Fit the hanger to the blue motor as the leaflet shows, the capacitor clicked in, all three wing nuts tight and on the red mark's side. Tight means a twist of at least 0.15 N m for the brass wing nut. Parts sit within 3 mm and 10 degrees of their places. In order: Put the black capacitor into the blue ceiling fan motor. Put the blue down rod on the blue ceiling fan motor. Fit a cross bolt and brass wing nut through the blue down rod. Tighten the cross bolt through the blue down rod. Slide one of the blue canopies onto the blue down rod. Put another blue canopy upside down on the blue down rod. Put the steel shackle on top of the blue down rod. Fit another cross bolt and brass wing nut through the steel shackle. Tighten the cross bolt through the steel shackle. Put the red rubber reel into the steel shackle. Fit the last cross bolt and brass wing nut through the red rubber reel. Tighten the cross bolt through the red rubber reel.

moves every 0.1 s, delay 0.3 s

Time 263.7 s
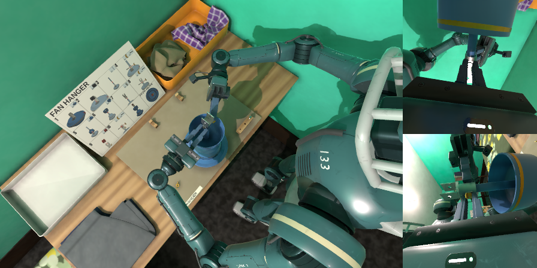C573 R506684319486509401487599511011e588676382 L500684312565499576424488564010e509699213

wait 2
L500500500514500517500
L500500500528500533500
L500500500535500541500
L500500500536500542500
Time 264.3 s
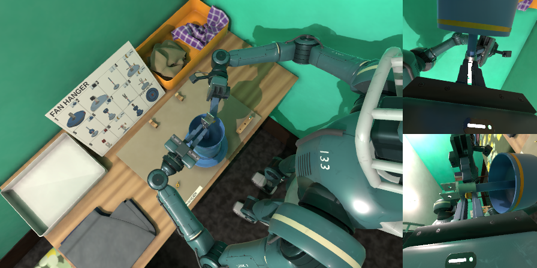C573 R506684319486509401487599511011e588676382 L500684312565499576424485564009e509699213

L500500500536500542500
L500500500536500542500
L500500500535500542500
L500500500533500539500
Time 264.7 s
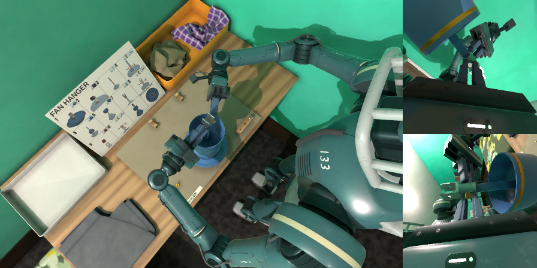C573 R507684319486509401487599511011e588676382 L500684312565499576453421539010e513702217

L500500500521500525500
hold
hold
hold
